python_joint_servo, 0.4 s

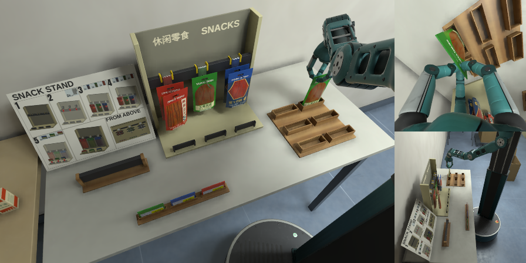R joints 96 45 42 -21 -51 -146, -10 -583 159, 0 0 -100, 52 85 0, 0, tips 0 -7 149, 8 5 150, -6 3 149. Torso joints 811. Base. Camera 329 202 765, 11 -61 -79, -99 -14 -3
arm.servo_j([1.672, 0.784, 0.727, -0.364, -0.896, -2.555])
arm.gripper.move(0.000)
arm.move_thumb(0.000, -0.007, 0.149)
arm.move_index(0.008, 0.005, 0.150)
arm.move_middle(-0.006, 0.003, 0.149)
torso.move(0.811)
base.move(0.000, 0.000, 0.000)

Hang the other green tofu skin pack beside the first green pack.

arm.servo_j([1.671, 0.782, 0.738, -0.362, -0.904, -2.558])
arm.gripper.move(0.028)
arm.move_thumb(0.000, 0.015, 0.134)
arm.move_index(-0.022, -0.013, 0.123)
arm.move_middle(0.022, -0.013, 0.124)
